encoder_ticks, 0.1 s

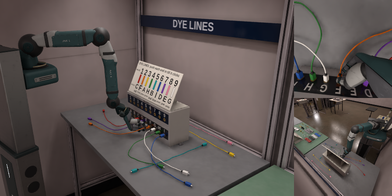R joints 39 78 100 -40 -164, 478 -375 56, 64 -74 -22, 0 29 -96, 1, tips 15 35 124, 16 57 125, 7 45 63. Torso joints 903. Base. Camera -563 -1334 737, 70 63 -34, 67 -74 -1
2496,2940,3187,1597,182,1,15,35,124,16,57,125,7,45,63,903,0,0,2048

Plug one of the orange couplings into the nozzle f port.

2493,2942,3174,1606,184,0,20,63,112,21,31,112,7,45,63,904,0,0,2048
